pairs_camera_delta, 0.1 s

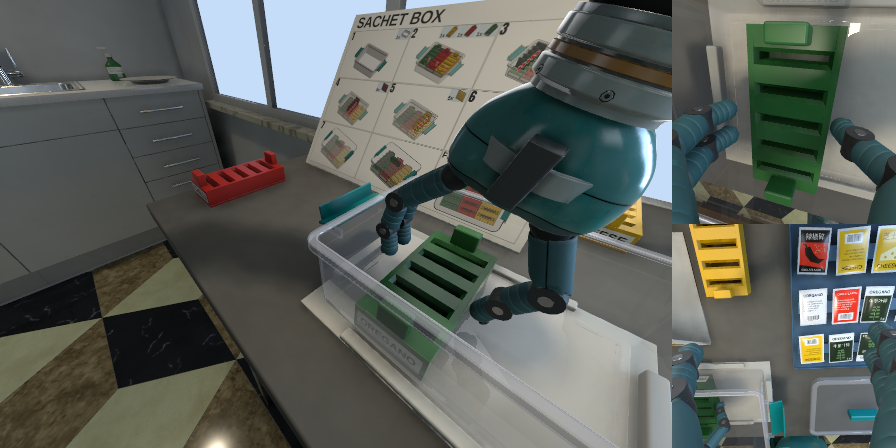R 388 -79 155, 0 81 58, 71 41 -57, 126, tips 0 -75 146, 12 74 147, -12 74 147. L 92 41 219, -19 68 71, 68 61 -40, 74, tips 0 46 145, 12 -45 147, -12 -45 147. Base. Head 15 35. Camera 208, 0 -81 -58

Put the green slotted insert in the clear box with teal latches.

R: position x=+0 y=+0 z=+0 thumb thumb_x=+0 thumb_y=+0 thumb_z=+0 index index_x=+0 index_y=+0 index_z=+0 middle middle_x=+0 middle_y=+0 middle_z=+0 | L: position x=-3 y=-6 z=-1 rotation rx=+7.0 ry=-4.1 rz=+5.7 grip=-9 thumb thumb_x=+0 thumb_y=-5 thumb_z=+0 index index_x=+0 index_y=+5 index_z=+0 middle middle_x=+0 middle_y=+5 middle_z=+0 | base forward=+0 left=+0 turn_left=+0.0 | head pan=+0.0 tilt=-0.2
